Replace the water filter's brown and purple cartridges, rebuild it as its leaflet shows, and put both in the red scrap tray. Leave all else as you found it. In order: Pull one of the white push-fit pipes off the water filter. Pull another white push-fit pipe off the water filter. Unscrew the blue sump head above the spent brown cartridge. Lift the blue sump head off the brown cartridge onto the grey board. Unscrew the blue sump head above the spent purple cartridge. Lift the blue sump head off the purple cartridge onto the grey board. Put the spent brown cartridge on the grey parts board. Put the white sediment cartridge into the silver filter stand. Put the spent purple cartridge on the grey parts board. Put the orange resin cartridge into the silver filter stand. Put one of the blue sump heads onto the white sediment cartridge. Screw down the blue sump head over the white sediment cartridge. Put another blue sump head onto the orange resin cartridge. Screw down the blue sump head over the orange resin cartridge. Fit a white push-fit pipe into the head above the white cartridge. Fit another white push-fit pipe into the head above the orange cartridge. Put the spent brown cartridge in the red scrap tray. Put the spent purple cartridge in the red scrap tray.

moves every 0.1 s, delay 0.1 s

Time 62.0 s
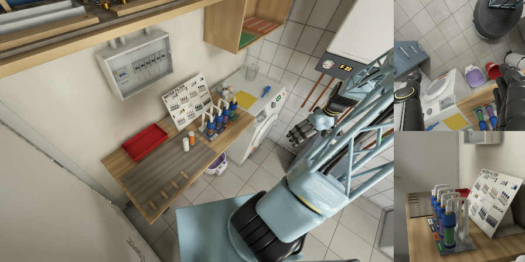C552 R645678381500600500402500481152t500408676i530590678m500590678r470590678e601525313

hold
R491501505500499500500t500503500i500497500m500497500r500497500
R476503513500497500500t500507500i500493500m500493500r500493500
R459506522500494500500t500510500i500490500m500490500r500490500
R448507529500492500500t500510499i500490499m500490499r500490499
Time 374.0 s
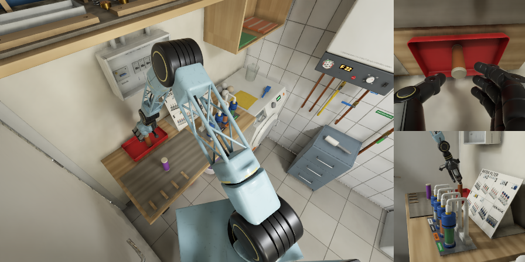C552 R416722421468591524426492433055t500460676i530538678m500539678r470538678e486563360

R537495452499497499500
R538498449499496499500
R539498449499496499500
R539498449499496499500e519480492
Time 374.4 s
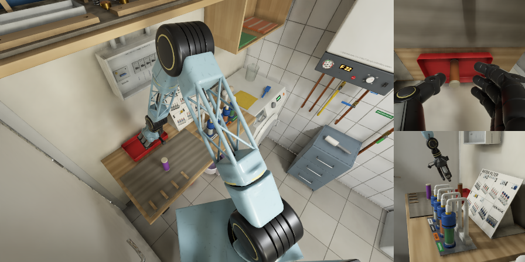C552 R431718401467592523430493429056t500460676i530538678m500539678r470538678e494549353

R537498451499497499500e519482494
R535498455499497499500e516485494
R529498462499497500500e511488494
R522499471499498500500e508492495
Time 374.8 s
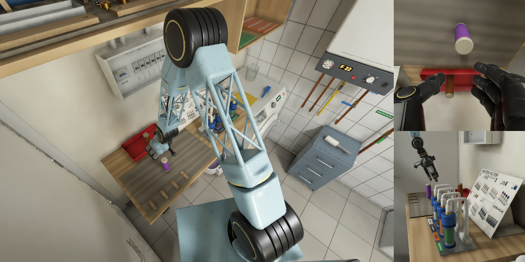C552 R445717381467592521433493426056t500460676i530538678m500539678r470538678e500543350

R513500482e505495497
hold
R501500499
hold
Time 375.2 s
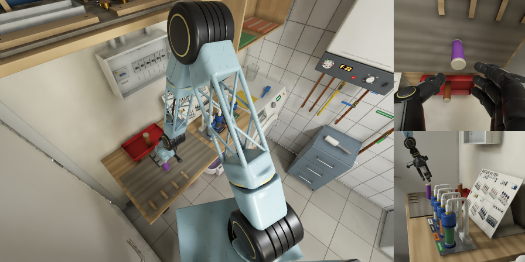C552 R450717375467592520434492426056t500460676i530538678m500539678r470538678e501541350

hold
R501509501
R502519501
R502525501
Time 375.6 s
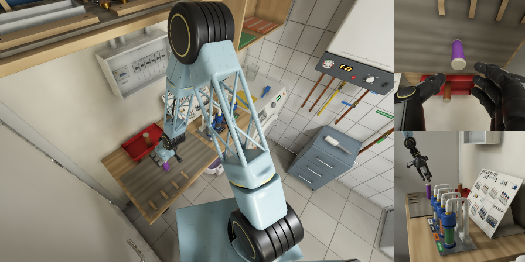C552 R450719376467592520434492425056t500460676i530538678m500539678r470538678e500544352

R501523501
R500518500
R500513500
R500507500
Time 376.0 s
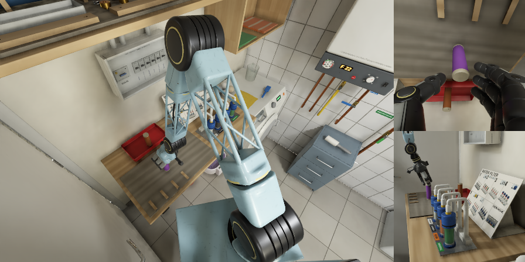C552 R451727376467592520434492425056t500460676i530538678m500539678r470538678e497550356

hold
hold
hold
hold
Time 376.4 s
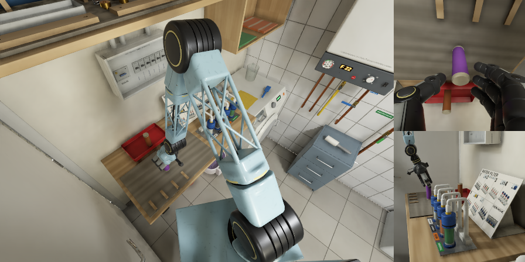C552 R451729376467592520434492425056t500460676i530538678m500539678r470538678e496552357

Rt500504500i500497500m500497500r500497500
Rt500507500i500493500m500493500r500493500
Rt500510500i500490500m500490500r500490500
Rt500511500i500489500m500489500r500489500
Rt500502500i500499500m500499500r500499500
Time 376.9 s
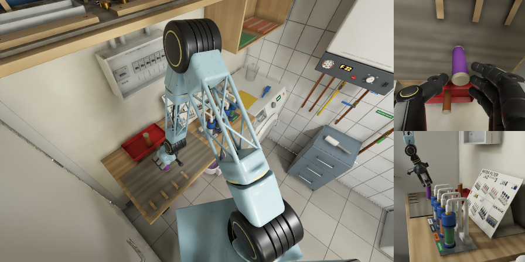C552 R451729376467592520434492425037t500469676i530529678m500529678r470529678e496551357

Rt500505499i500498500m500498500r500498500
Rt500508497i500498499m500495498r500497499
Rt500511497i500495499r500495499
Rt500509497m500494498
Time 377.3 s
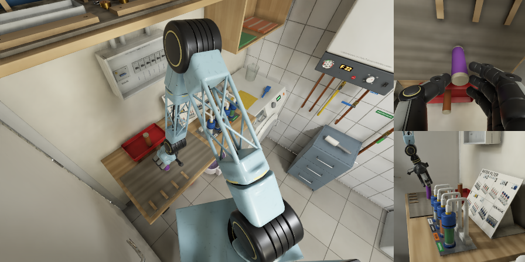C552 R451729376467592520434492425035t500472675i530527677m500530678r470526678e496552357

R501498499t500508498i500497499m500491498r500497499
R501496499i500497499m500489498r500497499
R501494500i500498500
R500490500
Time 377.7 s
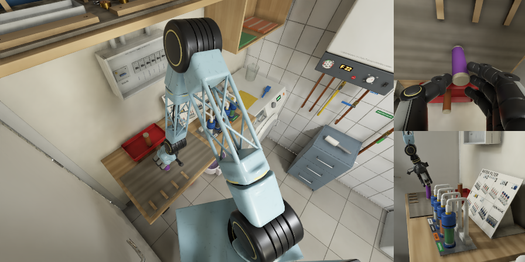C552 R451728376467592520434492425034t500474675i530522676m500531679r470522676e496550356

R500485500t500507498
R500484500
hold
R500497500499499499500
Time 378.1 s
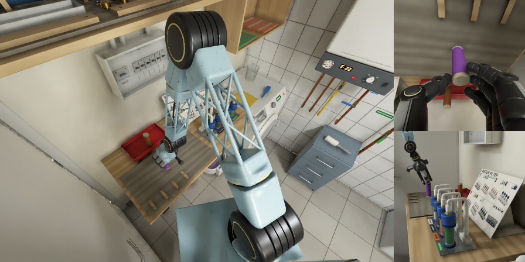C552 R451723376467592520434493425034t500474675i530522677m500531679r470522676e498546354

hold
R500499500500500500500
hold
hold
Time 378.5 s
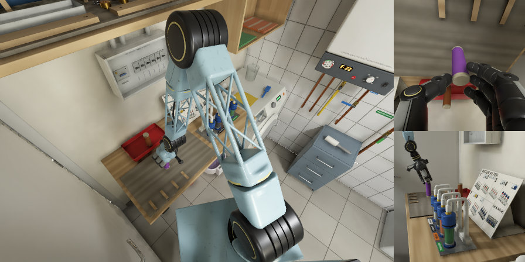C552 R451723376467592520434492425034t500474675i530522677m500531679r470522676e499546353

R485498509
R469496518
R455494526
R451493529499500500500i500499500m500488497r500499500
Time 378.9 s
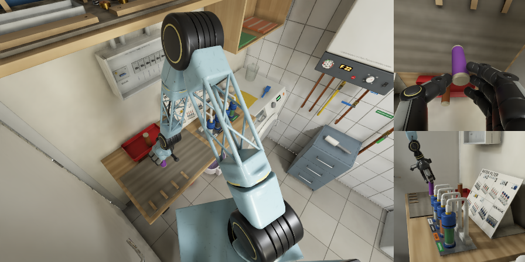C552 R441721382467592519434492425033t500474675i530522677m500531679r470522676e495547352

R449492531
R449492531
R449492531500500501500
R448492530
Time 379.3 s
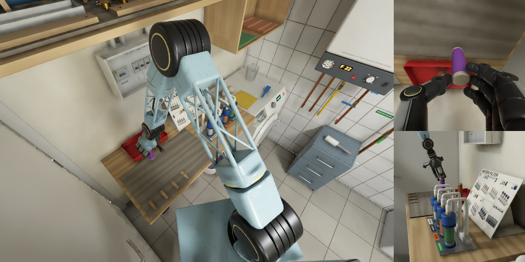C552 R422719392467593518434491425033t500474675i530521677m500531679r470521676e489550351

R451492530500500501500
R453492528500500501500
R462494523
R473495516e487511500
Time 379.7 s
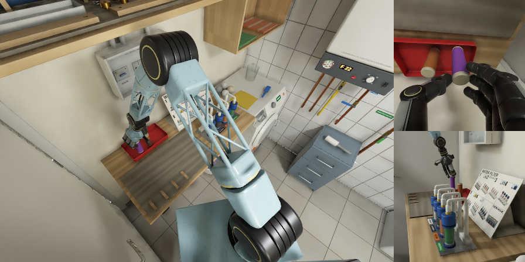C552 R401716405467593517434490425033t500474675i530521677m500531679r470521676e480559353

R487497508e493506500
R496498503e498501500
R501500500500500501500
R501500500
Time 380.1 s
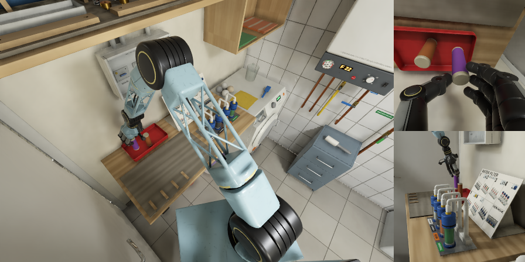C552 R397715407466592517434490425033t500474675i530521677m500531679r470521676e478560353

hold
R500506500
R500518500500500499500
R500528501499500498500
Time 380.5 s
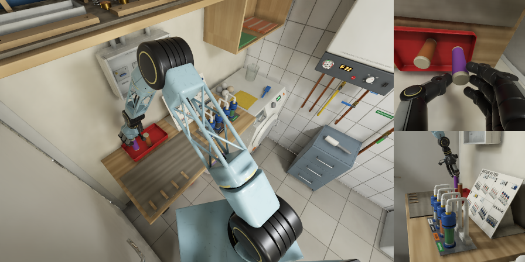C552 R397718408466593517434490425033t500474675i530521677m500531679r470521676e477563354

R500529501499500497500
R500523501499500498500
R500516499
R500510499
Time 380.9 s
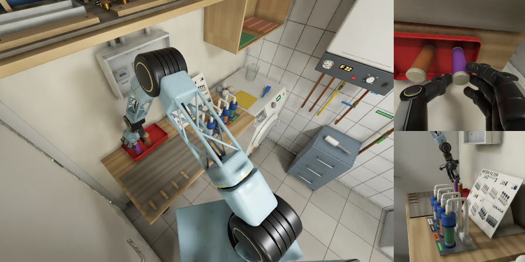C552 R398729408469594516434491425033t500474675i530521677m500531679r470521676e474570356

hold
hold
hold
hold
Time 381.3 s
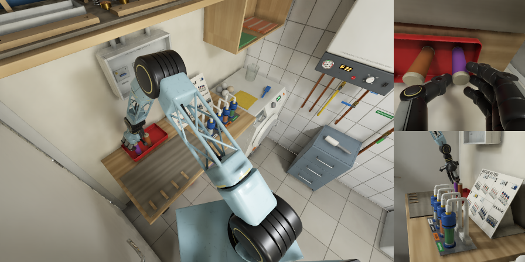C552 R397730408469594516434491425033t500474675i530521677m500531679r470521676e473571357

Rt500505499m500490498
Rt500502500m500497499
Rt500499500m500501500
Ri500501500r500501500
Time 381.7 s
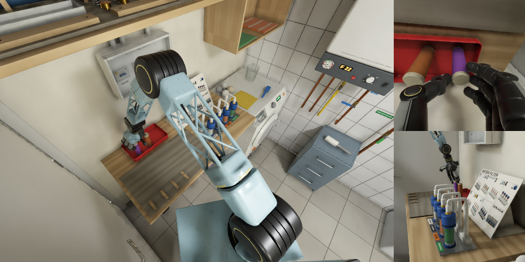C552 R397730408469594516434491425035t500473675i530521677m500531679r470521676e473571356

Ri500502500m500501500r500502500
Rt500499500m500501500
Rt500497500i500504500m500503500r500504500
Rt500493500i500510501m500506500r500509501
Rt500489500i500513501m500508499r500513501
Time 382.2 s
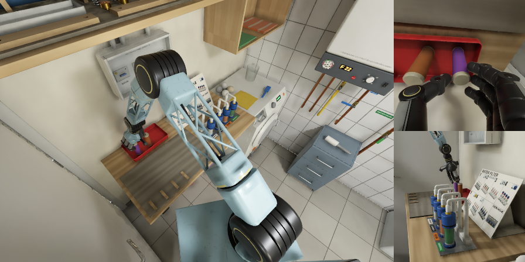C552 R397730408469594516434491425042t500469675i530526677m500535679r470526677e473571356

Rt500487500i500515501m500509499r500515501
Rt500487501i500514501m500510500r500514501
Rt500490500i500510500m500507500r500510500
Rt500494500m500503500r500506500
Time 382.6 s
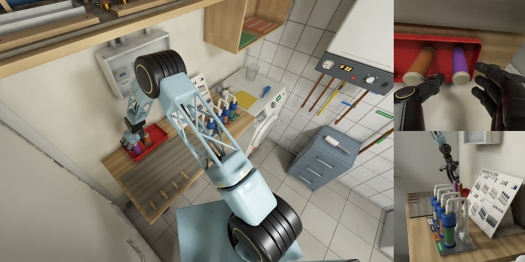C552 R397730408469594516434491425067t500455676i530543678m500546678r470543678e473571356

hold
R500498500m500499500
R501489500
R502478499e503484491
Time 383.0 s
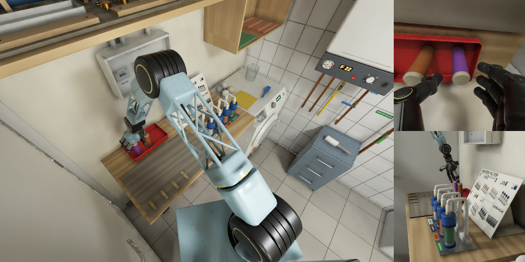C552 R397729408469594516434491425070t500453676i530545678m500547678r470545678e474571356

R507467493499501498500e504473483
R514462485497501495500e505466478
R523461477495501491500
R530463470494501489500
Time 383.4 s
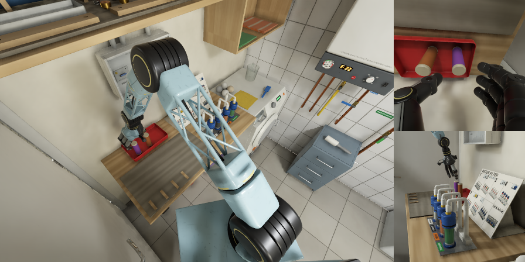C552 R401716404473595514433492426070t500453676i530545678m500546678r470545678e476561351

R533465466494500487500
R533466466494500487500
R532468468493501487500
R530471471494501488500
